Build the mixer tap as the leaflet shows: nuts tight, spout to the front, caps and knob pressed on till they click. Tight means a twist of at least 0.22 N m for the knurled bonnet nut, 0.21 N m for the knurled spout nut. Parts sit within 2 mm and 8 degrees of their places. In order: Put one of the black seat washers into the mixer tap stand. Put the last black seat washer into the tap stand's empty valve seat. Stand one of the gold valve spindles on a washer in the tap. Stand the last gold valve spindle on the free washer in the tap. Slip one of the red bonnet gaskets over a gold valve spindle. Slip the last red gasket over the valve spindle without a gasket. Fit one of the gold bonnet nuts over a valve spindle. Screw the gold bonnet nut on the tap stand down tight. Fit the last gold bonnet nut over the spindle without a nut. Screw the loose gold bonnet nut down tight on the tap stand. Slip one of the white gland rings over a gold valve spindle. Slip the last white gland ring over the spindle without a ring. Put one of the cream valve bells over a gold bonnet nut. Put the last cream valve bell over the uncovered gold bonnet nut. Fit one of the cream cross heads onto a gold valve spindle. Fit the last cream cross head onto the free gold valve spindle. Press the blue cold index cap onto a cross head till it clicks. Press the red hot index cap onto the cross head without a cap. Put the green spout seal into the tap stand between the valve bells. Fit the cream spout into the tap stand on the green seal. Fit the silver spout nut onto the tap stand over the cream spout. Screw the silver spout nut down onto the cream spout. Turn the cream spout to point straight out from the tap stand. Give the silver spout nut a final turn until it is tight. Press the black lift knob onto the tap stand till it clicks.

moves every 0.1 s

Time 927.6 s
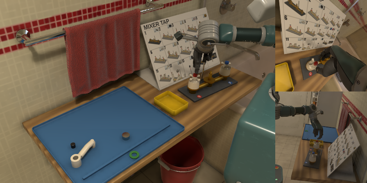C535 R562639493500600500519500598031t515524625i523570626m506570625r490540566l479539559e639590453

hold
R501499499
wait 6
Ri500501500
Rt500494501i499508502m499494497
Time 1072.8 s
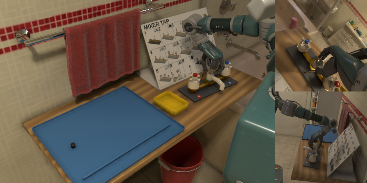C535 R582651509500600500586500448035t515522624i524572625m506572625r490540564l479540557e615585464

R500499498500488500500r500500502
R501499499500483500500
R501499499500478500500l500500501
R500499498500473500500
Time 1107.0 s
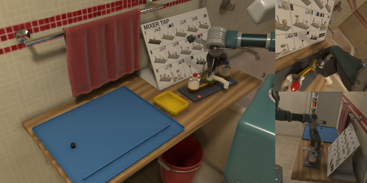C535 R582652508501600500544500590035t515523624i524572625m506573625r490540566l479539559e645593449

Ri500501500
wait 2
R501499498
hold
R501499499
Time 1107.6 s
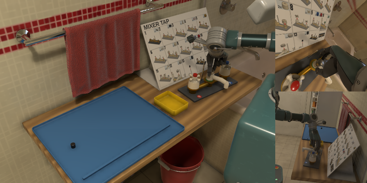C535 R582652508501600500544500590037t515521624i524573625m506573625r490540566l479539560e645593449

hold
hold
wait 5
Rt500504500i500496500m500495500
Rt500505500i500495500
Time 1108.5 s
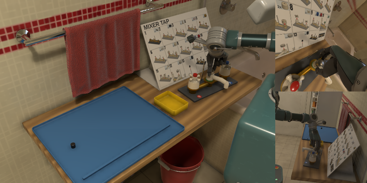C535 R582652508501600500544500590033t515522624i524571625m506570626r490540566l479539560e645593449

Ri500495500m500495500
Rt500504500i500495500m500494500
Rt500504500i500495500m500495500
Ri500495500m500499500
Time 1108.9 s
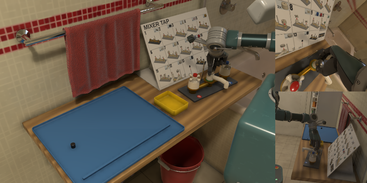C535 R582652508501600500544500590023t515527624i524565626m506566626r490540566l479539560e645593449

Rt500504500i500495500
Rt500506499i500497499m500495498l500500499
Rt501513497i499494498m499490497r500500497l501500497
Rt501515495i499493497m499489496
R500499498t501516495i498492497m499489496r500500497
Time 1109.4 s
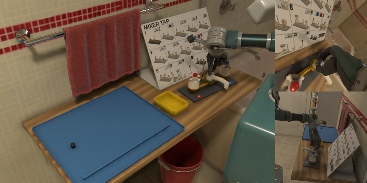C535 R582652508501600500544500590020t515529624i524563625m506565626r490540564l479539557e645593449

Rr500500497l501500497
Ri499493498m500489496
R501499498500502501500t502517495i499492498m500488496r500500497
R501499498500506501500t502519493i499490497m500487495r500501497l500500498
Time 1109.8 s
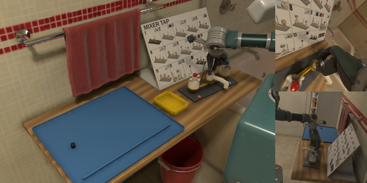C535 R582652508500600500546500589019t515529624i524563625m506565626r490540560l480539555e645593449

R500499498500510500500t502522493i498489497m500486495l500500498
R500499498500512500500r500501497
R500499499500513500500t503521493l500501498
R501499499500512500500m499485494r500501498
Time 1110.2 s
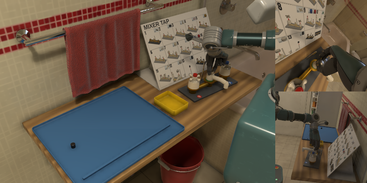C535 R582652508500600501560499580019t513530624i524562625m506565626r490541557l479540552e642592451

R501499498499510500500
R501499498499506500500
R501499498500503500500t506521493r500501499l500501500
hold
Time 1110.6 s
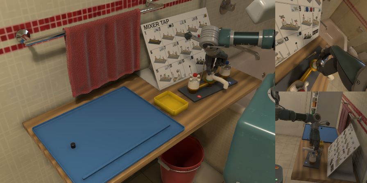C535 R582652508500600501565499576019t513530624i524562625m506565626r490542556l479541551e640592453

hold
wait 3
Rt507522493
hold
Rt507523492
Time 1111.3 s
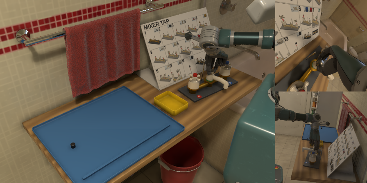C535 R582652508500600501565499576019t514530624i524562625m506565626r490543556l478541551e640592453

R500499498499502500500t507529489i497486495m500482492
R500499498499504500500t507529488
R500499498500506500500m499481491
R500499498500507500500
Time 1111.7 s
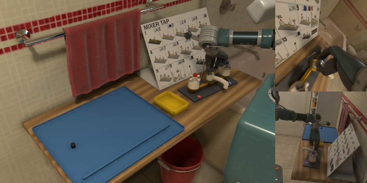C535 R582652508500600500568499573019t514530624i524562625m507565626r490543556l478541551e639591453

R500499498500508500500
R501499498500508500500
R501499498500507501500
R501499498499506501500
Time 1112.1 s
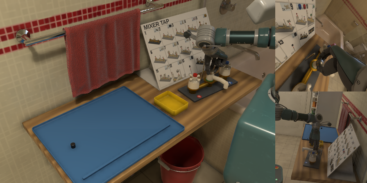C535 R582652508500600501575499566018t514530624i524562625m505565626r490543556l478541551e637591455

hold
R500499498500502500500
R500499498500501500500
hold
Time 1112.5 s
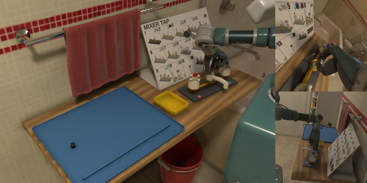C535 R582652508500600501577499563018t514530624i524562625m505565626r490543556l478541551e636591455

hold
Rt508529488i497485494
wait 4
R501499498500502500500
R501499498500505500500
R500499498500508500500
R500499498499509501500
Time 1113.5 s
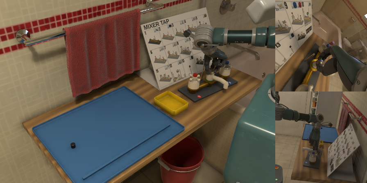C535 R582652508501600501581499559018t514530624i524562625m505565626r490543556l478541551e635591456

R500499498499510501500
R500499497500511500500
R500499497500511500500
R500498497500510500500t510529488
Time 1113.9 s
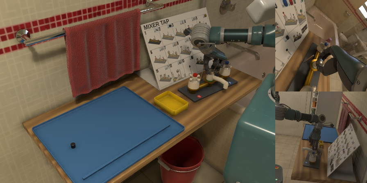C535 R582652508501600501588499547018t514531624i524562625m505565626r490543556l478541551e632590458

R501498498499510501500
R501499498499510500500
R501499498500509500500
R501499498500507500500
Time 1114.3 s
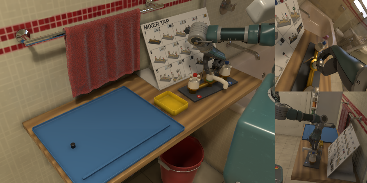C535 R582652509501600500593499536018t513530624i524562625m506565626r490543556l478541551e629590459

hold
hold
R501499497500502501500
hold
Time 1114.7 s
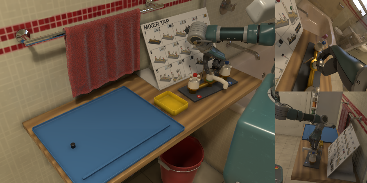C535 R582652509500600500594499533018t513530624i524561625m506565626r490543556l478541551e629590459

hold
Rt512530488
hold
Rt512531487i496485494m500480490
R501499498500503500500t512532486i496484494m500479490
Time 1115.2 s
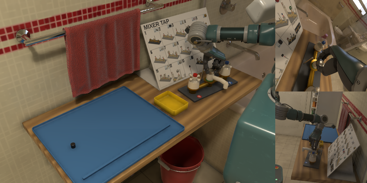C535 R582652508500600500594500533019t514530624i524562625m507565626r490543556l478541551e629590459

R501499498500505500500
R500499498500507500500
R500499498500509501500
R500499499500510501500
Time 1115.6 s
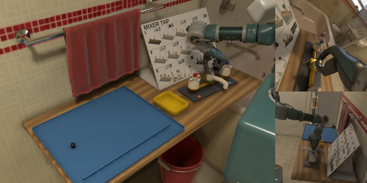C535 R582652508500600501597500524020t514529624i522563625m510565626r490543556l478541551e627590460

R500499498500510500500
R500499498499509500500
R500499498499507500500t513533486i498483494
hold
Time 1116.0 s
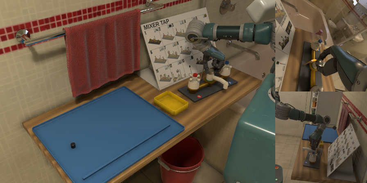C535 R582652508501600500599499514019t513530624i523563625m510565626r490543556l478541551e625590461

hold
R500499498500502501500t515533485m495478489
hold
hold
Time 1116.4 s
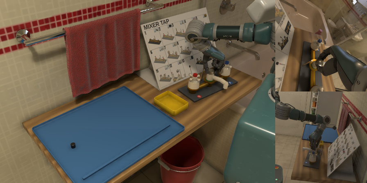C535 R582652508500600500599500513019t514530624i523563626m508565626r490543556l478541551e625590461

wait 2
Rt512529488i498485494m498482491l500501500
Rt506512497i499494498m499492497
Rt500499500i500501500m500501500l500499500
Rl500499500
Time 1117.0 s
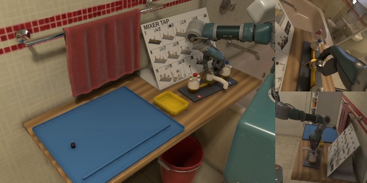C535 R582652508500600500599500512022t513528624i523564626m507565626r490543556l478541551e625590461

Rt501498500i500502500m501502500
R500499499t501498500i499502500m500503500
Rt501496500i499504500m500505500r500500501l501500501
Rt501492500i500508500m499508499r500498503l501498502
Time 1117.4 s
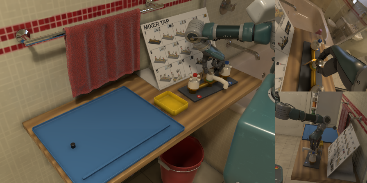C535 R582652508500600500599500512029t514525624i523568626m507569626r490542557l478541552e625590461

Rt501494500i501506500m499505499r500498506l501499505
Rr500499504l500499504
Rr500500503
R500498498r500500502l500500502
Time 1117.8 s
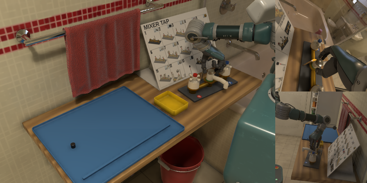C535 R582652508500600500599500512038t515520624i524573626m506573625r490541562l478539556e625590461

R500495498
R500492498t500501500r500500502l500500502
R500489499r500500502
R500487499r500500502l500500502
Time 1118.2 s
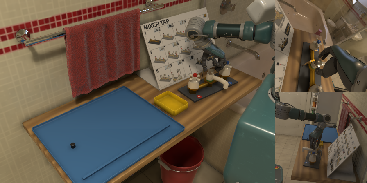C535 R582649508500600500599500512037t515521624i524573626m506573625r490541564l478539558e625589461

R501485499r500500502l501500502
R500484499e500495499
R499484499
R499485498
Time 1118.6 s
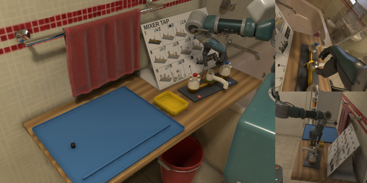C535 R582643508500600500599500512037t515521624i524573626m506573625r490541566l479539560e626588461

R500487498
R501490499e499487499
R501493499e499488499
R501495499
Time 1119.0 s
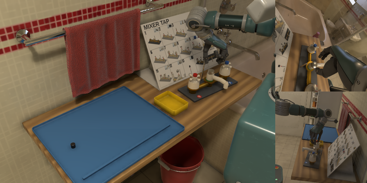C535 R582639508500600500599500512037t515521624i524573626m506573625r490541566l479539560e625583460

hold
hold
R500500498
hold
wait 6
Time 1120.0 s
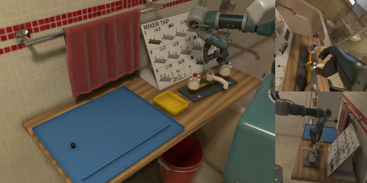C535 R582639508500600500599500512037t515521624i524573626m506573625r490541566l479539560e626583460

R498499497500499500500
R495498494500498500500m500499500
R490498491500496500500
R486498487501494500500i500498500
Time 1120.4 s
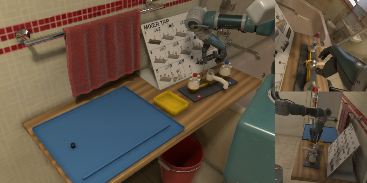C535 R579639506500600500599500516037t515521624i524573626m506573625r490541566l479539560e625583460

R482497483501492500500t500501500i500499500
R479497479500491500500i500499500m500499500
R476497477499490500500t501504499i500497499m500498499l500500499e491492503
R474497476500489500500t500502500i500499500m500498500l500499500
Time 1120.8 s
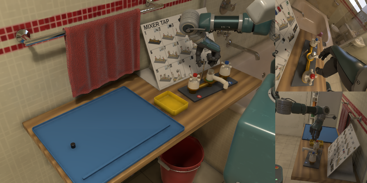C535 R570638498500600500596500529033t515523624i524570625m506571625r490541566l479539559e623582461

R473497476500489500500t500503500i500497500l500500499
R474498475500489500500t500500501i500500501l500500501
R473497476500489500500t500503500i500498500m500498500l500501500
R472497477500489500500t500499500i500501500m500499500l500500501
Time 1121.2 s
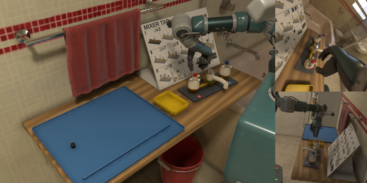C535 R559637489500600501590499543029t515525624i524569626m506569625r490541566l479539560e617579463

R471498478499489500500e481490504
R472500478499489500500t500499500i500501500e480490503
R472501479500488501500e479491502
R472502480500489501500l500500499
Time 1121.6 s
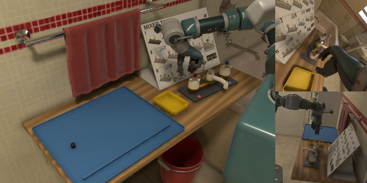C535 R548637481500600500582500557031t515524624i524570626m506569625r490541566l479539560e608575464

R471502480500489500500
R471503479500489500500
R471503478500489500500
R471503477500489500500i500499500
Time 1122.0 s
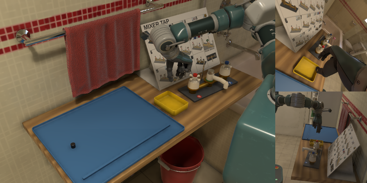C535 R536639473501600500572499569031t515524624i524570626m506569625r490541566l479539559e597572465

R471502478500489500500
R471503479500489501500
R471504480499489501500
R471504480500488500500
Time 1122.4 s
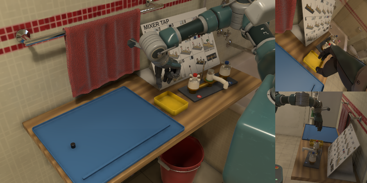C535 R524640465500600500561500580030t515524624i524569626m506569625r490541566l479539559e586571465

R471504481500488500500e472495496
R472503481500489501500i500499500
R472503480500489501500t500501500
R472503479500489500500
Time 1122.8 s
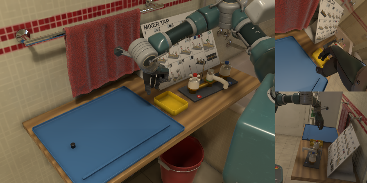C535 R512642457500600500547500588029t515524624i524568626m506569625r490541566l479539559e574569463

R471502478500489500500
R471502478500489500500
R471503478500489500500m500499500
R471503479500489501500
